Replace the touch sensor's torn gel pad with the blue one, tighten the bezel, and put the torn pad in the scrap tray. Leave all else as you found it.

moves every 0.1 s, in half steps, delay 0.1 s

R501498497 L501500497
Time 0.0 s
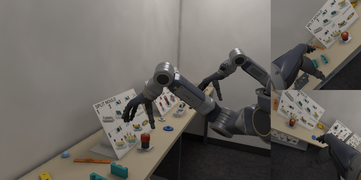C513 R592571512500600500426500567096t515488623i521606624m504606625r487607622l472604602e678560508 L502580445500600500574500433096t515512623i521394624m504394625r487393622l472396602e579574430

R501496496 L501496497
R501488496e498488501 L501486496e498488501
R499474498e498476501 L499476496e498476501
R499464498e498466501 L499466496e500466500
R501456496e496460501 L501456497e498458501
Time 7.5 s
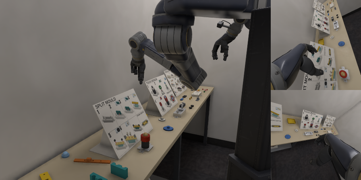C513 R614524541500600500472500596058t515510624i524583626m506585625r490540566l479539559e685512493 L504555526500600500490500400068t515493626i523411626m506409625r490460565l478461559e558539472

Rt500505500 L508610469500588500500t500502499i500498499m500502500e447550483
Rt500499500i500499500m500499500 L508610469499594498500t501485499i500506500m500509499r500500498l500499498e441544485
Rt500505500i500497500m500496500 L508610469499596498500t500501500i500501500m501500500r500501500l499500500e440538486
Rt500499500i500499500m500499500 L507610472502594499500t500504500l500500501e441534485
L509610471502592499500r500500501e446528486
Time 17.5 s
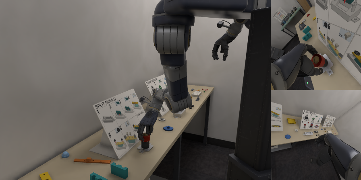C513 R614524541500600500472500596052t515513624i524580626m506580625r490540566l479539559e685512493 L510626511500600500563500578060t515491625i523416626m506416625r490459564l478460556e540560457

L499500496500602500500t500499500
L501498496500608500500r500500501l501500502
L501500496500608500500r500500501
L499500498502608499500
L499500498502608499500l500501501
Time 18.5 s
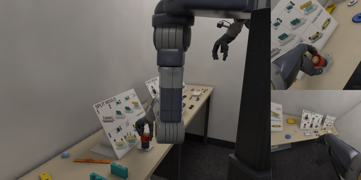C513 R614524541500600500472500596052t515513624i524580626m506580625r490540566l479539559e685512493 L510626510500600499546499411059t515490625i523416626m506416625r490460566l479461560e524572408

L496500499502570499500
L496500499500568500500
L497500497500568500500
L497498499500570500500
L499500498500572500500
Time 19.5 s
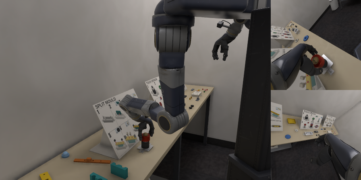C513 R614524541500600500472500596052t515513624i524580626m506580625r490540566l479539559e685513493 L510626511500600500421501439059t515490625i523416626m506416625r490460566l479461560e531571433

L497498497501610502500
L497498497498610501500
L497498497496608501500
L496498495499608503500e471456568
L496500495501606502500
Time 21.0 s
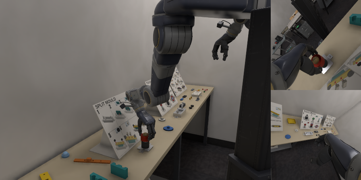C513 R614524541500600500472500596052t515513624i524580626m506580625r490540566l479539559e685512492 L510626510500600500431500572050t515486625i523420626m506422626r490460566l479461560e518556465

Lt500501500i500505500m500501500
Lt500498499i500502499m500502499
Lt501482497i499508498m500509497r500500498l500499498
Lt503466492i499515497m499516495r500500497l501500497
L499498498t504460488i498519496m499520494l501500497
L501498497502468499500i498519496r500500497l501499497
L501498497502424499500t503460487i498521495m500521493r500500497l501500497
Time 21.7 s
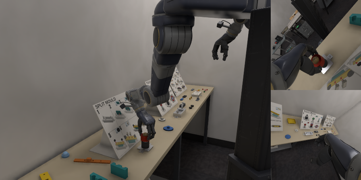C513 R614524541500600500472500596052t515513624i524580626m506580625r490540566l479539559e685512492 L510626511500600500431500572044t515483624i524424625m506424625r490460564l479461557e518556465

L501498497500398500500r500500497l500500498
L501498497500392500500r500500497l500500498
L501498497500392500500
L499500498500392500500r500499497l500499498e544534427
L499500498502394499500
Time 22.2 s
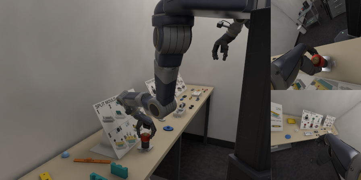C513 R614524541500600500472500596052t515513624i524580626m506580625r490540566l479539559e685512492 L510626511500600500402500482044t514484625i524425625m506424625r490460559l479460553e527567446

L501500497500394500500
L499500496500398500500r499499499l500499499
L499500496500404500500
L499500496500412500500
L499500496502422499500t505460486r500499499l500499499
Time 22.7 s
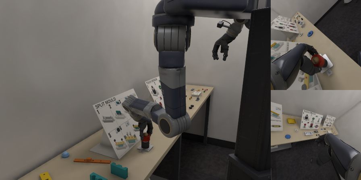C513 R614524541500600500472500596052t515513624i524580626m506580625r490540566l479539559e685512493 L510626511500600499450499413044t514483624i524425625m506424625r490458557l478459552e530572423

L499500496503428501500
L499500496501430502500
L501500496500430500500
L501500496500430500500
L501500496500430500500
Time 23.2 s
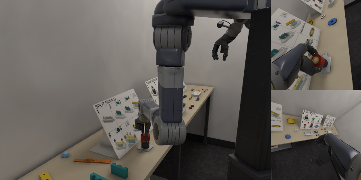C513 R614524541500600500472500596052t515513624i524580626m506580625r490540566l479539559e685512493 L510626511500600500524500403044t515483624i524424625m506424625r490458556l478458551e523572407

L501500496498422501500
L501500496498416501500
L499500496498408501500
L499500496498398501500
L499500496498392501500
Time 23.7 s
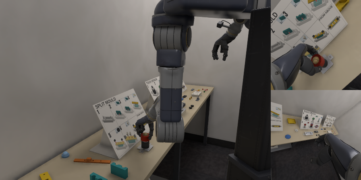C513 R614524541500600500472500596052t515513624i524580626m506580625r490540566l479539559e685512493 L510626511501600501585500448044t515483624i524424625m506424625r490458556l478458551e528573419

L499500496498392501500
L499500496500392500500e560474608
L499500496500392500500
L501500496499392498500
L499500496499392498500t505460487
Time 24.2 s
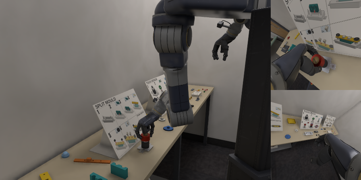C513 R614524541500600500472500596052t515513624i524580626m506580625r490540566l479539559e685512493 L510626511500600501589500546044t515483624i524425625m506424625r490458556l478458551e541565447

L501498497500420500500
L501498497500464500500
hold
hold
Lt503462488i497520495m499519494
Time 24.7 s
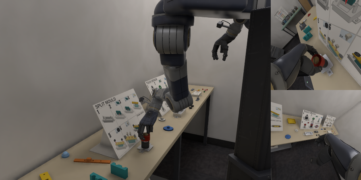C513 R613524541500600500472500596052t515513624i524580626m506580625r490540566l479539559e685512492 L510626510500600500559500581044t517483624i524425625m506424625r490458556l478458551e541560458

Lt501481497i498510499m500509498
Lt499500500i501500500m501500500
Lt499502500i501499500m500498500
Lt499502500i500498500m500497500
Lt499503500i499497500m500497500
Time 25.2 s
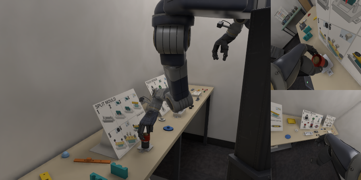C513 R614524541500600500472500596052t515513624i524580626m506580625r490540566l479539559e685512492 L510626510500600500559500581048t517486625i525423626m507423626r490458556l478458551e541560458

Lt499508500i499492500m500492500r500501502l500501502
Lt499506500i499491500m500494500r500501504l500501503
Lt499502500i500496500m500497500r500503505l500501505
Li500501500r500501506l501501504
Lm500501500
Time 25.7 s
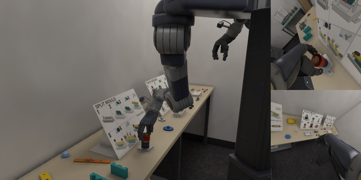C513 R614524541500600500472500596052t515513624i524580626m506580625r490540566l479539559e685512493 L510626511500600500559500581062t516492625i524414626m506415626r490460561l478459555e541560458

L497500497500528500500r500499503l500500502
L497500497500572500500t499499500r500500502l500500502
L501500496500600500500r500500502
L501498496500608500500
L499498496500608500500l500501501
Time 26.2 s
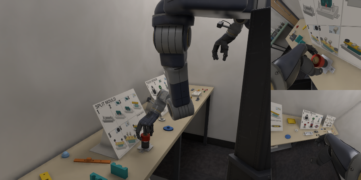C513 R614524541500600500472500596052t515513624i524580626m506580625r490540566l479539559e685512493 L510626511500600500589500547059t515491625i524416626m506416626r490460565l478460558e540566445

L499500498500608500500
L499502498500608500500
L499500498500606500500l501501501
L499498496502600499500
L499500496502592499500
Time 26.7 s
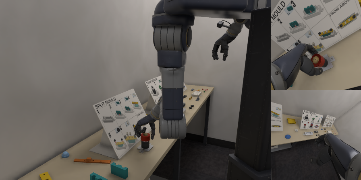C513 R614524541500600500472500596052t515513624i524580626m506580625r490540566l479539559e685512493 L510626510500600499586500449059t515490625i524416626m506416626r490460566l478461559e527573418

L497500497502586499500
L496500499501578497500
L496500499499572498500
L496500499500570500500
L497500499502568499500
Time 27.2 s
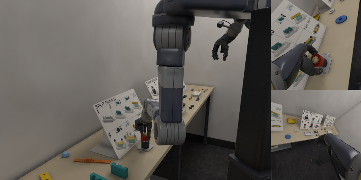C513 R614524541500600500472500596052t515513624i524580626m506580625r490540566l479539559e685512493 L510626510500600499517499402059t515490625i524416626m506416626r490460566l479461560e524572408

L497500499502568499500
L499500496500570500500
L499500498500578500500e534502581
L499500498500586500500
L504500499500596500500
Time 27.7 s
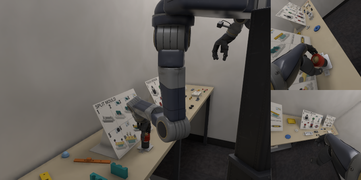C513 R614524540500600500472500596052t515513624i524580626m506580625r490540566l479539559e685512493 L509626510500600499459499409059t515490625i524416626m506416626r490460566l479461560e529573419

L499498498500602500500
L497496499500608500500
L497496497500610500500
L497498497498608501500
L497500497499608503500
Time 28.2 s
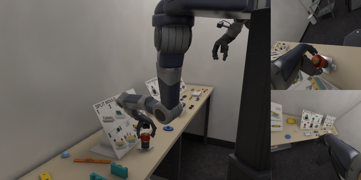C513 R614524541500600500472500596052t515513624i524580626m506580625r490540566l479539559e685512493 L510626511501600501402501482059t515490625i524416626m506416626r490460566l479461560e527566449

L496500495499608503500
L496498495499608503500
L497498497500584500500
L497498497500540500500
hold
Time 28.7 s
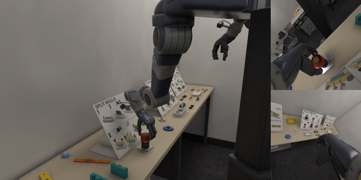C513 R614524541500600500472500596052t515513624i524580626m506580625r490540566l479539559e685512493 L510626511500600500430500572059t515490625i524416626m506416626r490460566l479461560e518557464

hold
hold
hold
Lt500497500i500503500m500504500
Lt500496500i500504500m500505500
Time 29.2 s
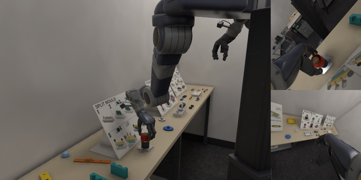C513 R614524541500600500472500596052t515513624i524580626m506580625r490540566l479539559e685512493 L509626510500600500431500572059t515490625i524416626m506416626r490460566l479461560e518557464

Lt500496500i500505500m500505500
Lt500496500i500505500m500505500
Lt500496500i500505500m500505500
Lt500496500i500506500m500501500
Lt500499500i500501500m500501500
Lt501485498i499507499m500508498r500500499l500499499
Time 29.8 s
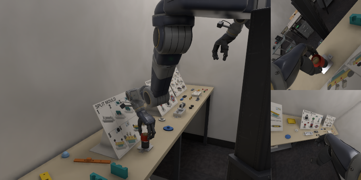C513 R614524541500600500472500596052t515513624i524580626m506580625r490540566l479539559e685512493 L510626510500600500431500572048t515486625i524423626m506422626r490460566l479461560e518557464

Lt502470493i498514497m499516495r500500497l501500497
Lt504460487i498520495m499520493l501500497
L501498497500494500500r500500497l501500497
L501498497500456500500t504460487i498522495m500522493r500500497l500500497e509510490
L501498497500414500500r500500497
L501498497502394499500r500500497l500500498
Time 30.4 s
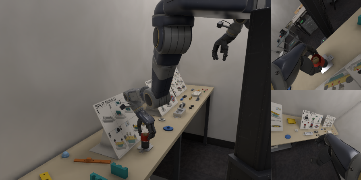C513 R614524541500600500472500596052t515513624i524580626m506580625r490540566l479539559e685513493 L510626511500600500416500555044t515483625i525425625m506424625r490460561l479461555e519558463

L501498497502392499500m499521493r500499497l500499498
L499500498500392500500
L499500498500392500500
L501500497500394500500r500499498l500499498e539530409
L501500497500394500500
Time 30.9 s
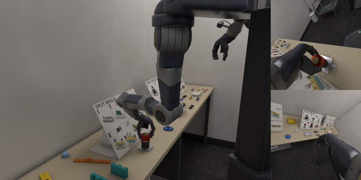C513 R614524541500600500472500596052t515513624i524580626m506580625r490540566l479539559e685512493 L510626511499600500410499457044t515484625i525425626m506424625r490459558l479460553e528568445

L499500496500400500500
L499500496502406499500t505459486r499499499l500499499
L499500496502414499500
L499500496500424500500
L499500496500430500500
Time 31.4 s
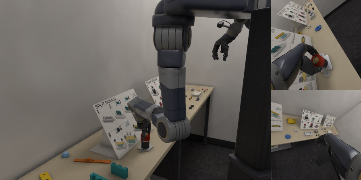C513 R614524541500600500472500596052t515513624i524580626m506580625r490540566l479539559e685512493 L510626511500600499482500402043t515483625i525425626m506424626r490458556l478458551e526572412

L501500496501430502500
L501500496501430502500
L501500496500432500500
L501500496498428501500
L501500496498420501500
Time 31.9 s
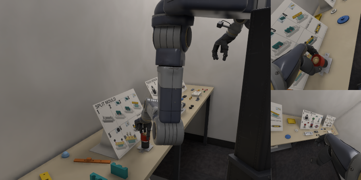C513 R614524541500600500472500596052t515513624i524580626m506580625r490540566l479539559e685512493 L510626511501600500540500408043t515483625i525424626m506424626r490458556l478458551e522572407

L501500496501414502500
L501500496499406503500
L499500496498396501500
L499500498498392501500
L499500496498392501500
